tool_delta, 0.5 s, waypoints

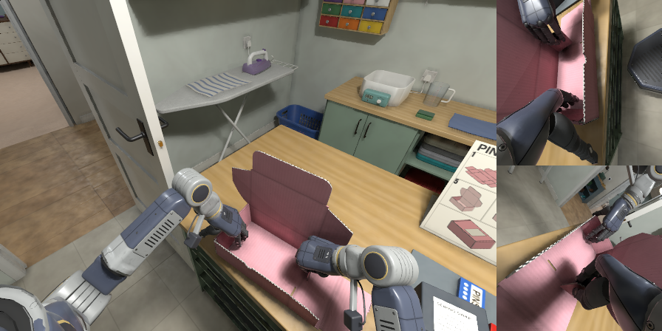R 160 592 289, 13 95 27, -89 -1 45, 0, tips 14 38 123, 21 50 125, 4 51 123, -13 52 122, -29 51 110. L -80 592 374, -32 93 17, -95 -32 0, 96, tips 15 12 123, 21 -105 125, 4 -106 125, -13 -107 121, -25 -95 106. Base. Head 14 40. Camera 1489, 0 65 76, 100 0 0

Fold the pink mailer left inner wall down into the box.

R503498511501502501500t505531484i498481490m501493497r501496498l501498499 L469499501496501534500t500500501i500499500m500500500r500500501l497504502 B500500500
